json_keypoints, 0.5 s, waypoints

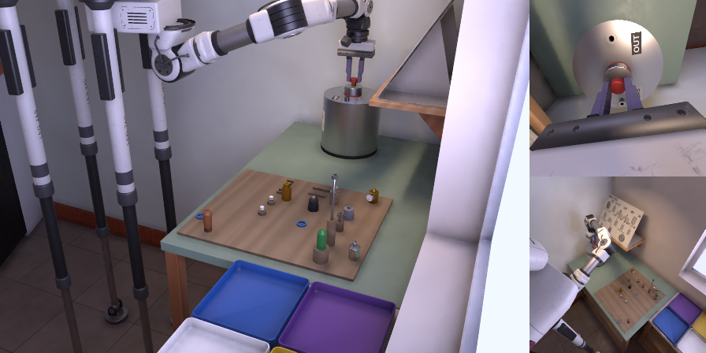R 752 253 246, 0 0 -100, -98 18 0, 24. Base. Camera 736 -1438 741, -14 88 -46, 99 16 0
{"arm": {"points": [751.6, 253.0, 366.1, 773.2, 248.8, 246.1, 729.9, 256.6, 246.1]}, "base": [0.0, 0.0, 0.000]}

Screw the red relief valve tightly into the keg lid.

{"arm": {"points": [752.4, 253.5, 366.1, 779.9, 248.1, 246.1, 724.9, 258.5, 246.1]}, "base": [-0.1, 0.1, 0.000]}
